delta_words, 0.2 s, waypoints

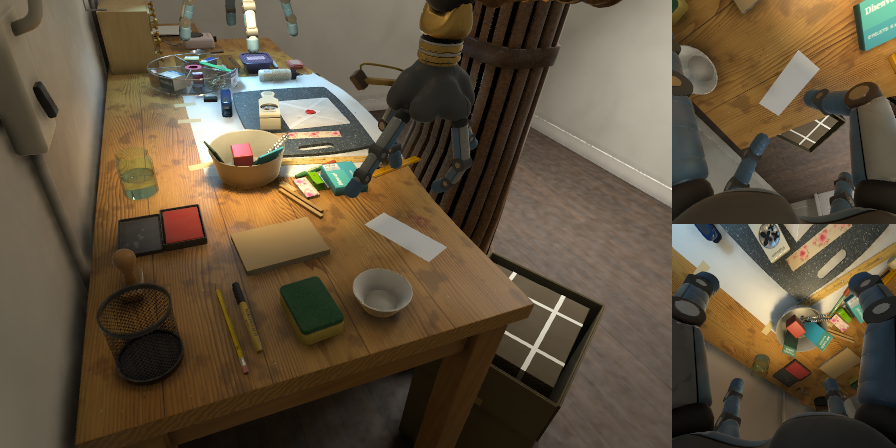R -183 212 936, 0 100 0, 36 0 -93, 195, tips 0 -110 179, 109 0 179, 0 109 179, -109 0 179. L 153 347 624, 0 100 0, -63 0 78, 73, tips 0 47 178, 144 0 159, 0 -45 178, -142 0 161. Camera 489, 3 60 80, 100 -5 0

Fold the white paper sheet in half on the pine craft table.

R right 0 tipaway 0 L down 9 away 2 ccw 1 open 5t500502501i502500499m500496501r496500496
